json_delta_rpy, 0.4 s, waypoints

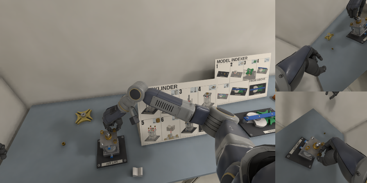R 473 -28 128, 0 0 -100, 16 99 0, 2, tips 15 34 124, 16 59 126, 7 44 74, -10 40 66, -21 39 59. L 397 334 232, 0 0 -100, -94 34 -1, 12, tips 15 -28 124, 15 -66 125, 7 -44 74, -10 -40 66, -21 -39 60. Base. Head -18 42. Camera 113 -24 672, 71 -23 -67, -31 -95 0

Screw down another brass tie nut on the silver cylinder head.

{"right": {"position": {"x": -0.1, "y": 0.6, "z": -0.2}, "rotation": {"roll": -0.1, "pitch": 0.2, "yaw": -44.0}, "grip": 0.00, "thumb": {"thumb_x": 3.1, "thumb_y": 18.7, "thumb_z": -7.5}, "index": {"index_x": 3.8, "index_y": -21.5, "index_z": -8.9}, "middle": {"middle_x": 0.0, "middle_y": 0.1, "middle_z": -5.2}, "ring": {"ring_x": 0.0, "ring_y": -0.1, "ring_z": -5.2}, "little": {"little_x": 1.0, "little_y": 0.5, "little_z": -3.8}}, "left": {"position": {"x": -0.3, "y": -0.2, "z": 0.0}, "rotation": {"roll": 0.1, "pitch": 0.0, "yaw": 0.0}, "thumb": {"thumb_x": 0.3, "thumb_y": 0.2, "thumb_z": 0.0}, "index": {"index_x": -0.3, "index_y": 0.1, "index_z": 0.0}, "middle": {"middle_x": 0.0, "middle_y": 0.6, "middle_z": -0.4}, "ring": {"ring_x": 0.0, "ring_y": 0.1, "ring_z": -0.2}, "little": {"little_x": 0.5, "little_y": 0.1, "little_z": -0.6}}, "base": {"forward": -0.1, "left": -0.1, "turn_left": 0.0}, "head": {"pan": 0.1, "tilt": 0.0}}
